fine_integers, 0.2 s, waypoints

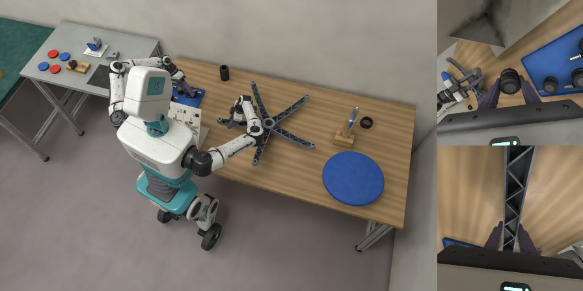R 507 -77 62, -18 35 -92, -89 -46 -1, 38. L 527 214 162, -3 -56 -83, 20 81 -55, 49. Base. Camera -418 -763 1806, 38 33 -87, 53 -84 -9
50738,-7702,6223,-24673,14939,5014,3820,52737,21430,16224,3106,29607,-9046,4940,0,0,0

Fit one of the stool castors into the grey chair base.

52226,-7381,6912,-23708,15973,5083,2769,52930,20177,16708,856,30086,-9794,3934,-3,-2,0
